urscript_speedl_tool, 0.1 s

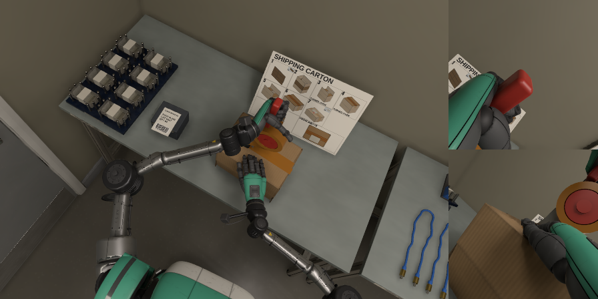R 170 1145 430, -1 75 66, -2 -66 75, 1, tips 46 97 88, 25 112 122, 7 114 124, -9 111 120, -33 104 102. L 283 858 524, 100 3 -2, -2 4 -100, 49, tips -19 26 107, 20 -41 65, 4 -37 65, -8 -32 62, -22 -77 101. Base. Camera 2122, 7 91 42, 100 -8 0

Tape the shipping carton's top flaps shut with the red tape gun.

speedl(in_tool([0.000, 0.000, 0.000, 0.00, 0.00, 0.00]), a=5) # right
rq_move(254) # right
set_thumb([0.000, 0.000, 0.000]) # right
set_index([-0.016, 0.000, -0.006]) # right
set_middle([-0.020, -0.005, 0.001]) # right
set_ring([-0.034, 0.003, 0.000]) # right
set_little([0.000, 0.000, 0.000]) # right
speedl(in_tool([-0.003, -0.008, -0.004, 0.00, 0.00, 0.00]), a=5) # left
rq_move(121) # left
set_thumb([0.000, 0.000, 0.000]) # left
set_index([0.000, 0.000, 0.000]) # left
set_middle([0.000, 0.000, 0.000]) # left
set_ring([0.000, 0.000, 0.000]) # left
set_little([0.000, 0.000, 0.000]) # left
set_base([0.000, 0.000, 0.00])
